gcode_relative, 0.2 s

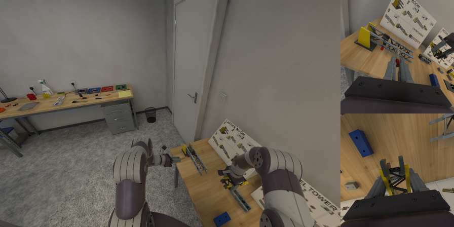R 484 -160 149, 0 -1 -100, 79 61 -1, 59. L 509 190 144, 62 -70 -37, -59 -72 37, 13. Base. Camera 23 38 917, 75 34 -57, 41 -91 0

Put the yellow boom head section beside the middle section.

T1 G91 G1 X3.7 Y17.1 Z-1.7 A0.0 B-0.2 C-14.6 S49.8
T2 G91 G1 X-18.7 Y-1.2 Z-0.3 A-3.1 B0.2 C-2.8 S0.0
